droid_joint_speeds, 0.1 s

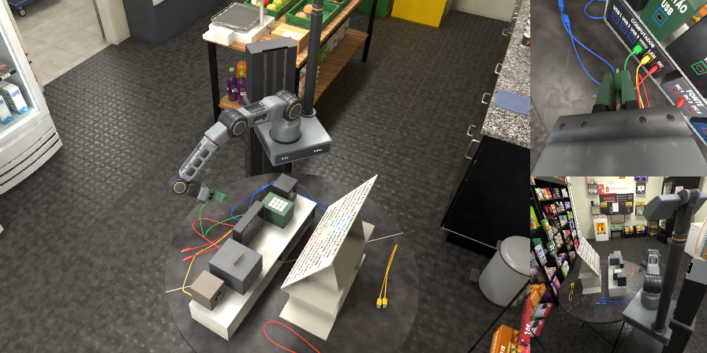R joints 69 72 55 33 107 -3, 319 -397 143, 22 86 -47, 88 3 47, 12. Torso joints 520. Base. Camera 1545 -642 1535, -66 24 -72, 33 94 1

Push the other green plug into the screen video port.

[0.05, -0.12, 0.21, 0.61, -0.24, -0.11, 1.00, 0.000, 0.000, 0.000, 0.00]
